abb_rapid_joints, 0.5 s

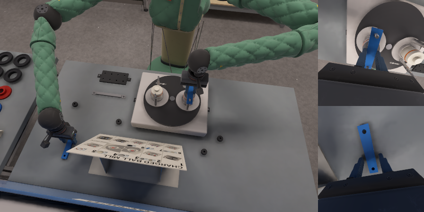R joints 88 36 -99 67 -92 70 -156, 1014 -296 15, 17 2 -99, 15 -99 0, 44. L joints 108 53 -107 121 98 -82 74, 655 216 168, 0 0 -100, 14 -99 0, 25. Torso joints 590. Base. Camera 1129 196 903, -43 -12 -89, -28 96 0
T_ROB_R: MoveAbsJ [87.8,35.7,-98.9,67.4,-92.2,70.4,-155.6], vmax, fine, tool0;
T_ROB_R: g_MoveTo 43.7;
T_ROB_L: MoveAbsJ [108.5,53.1,-106.9,121.4,97.8,-82.5,74.5], vmax, fine, tool0;
T_ROB_L: g_MoveTo 25.1;
Set_torso [590.4];
Set_base [0.0,0.0,0.0];

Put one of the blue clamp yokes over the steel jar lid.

T_ROB_R: MoveAbsJ [87.8,35.6,-98.9,67.3,-92.2,70.5,-155.1], vmax, fine, tool0;
T_ROB_R: g_MoveTo 3.7;
T_ROB_L: MoveAbsJ [108.3,53.0,-106.9,121.4,97.6,-82.3,74.5], vmax, fine, tool0;
T_ROB_L: g_MoveTo 44.1;
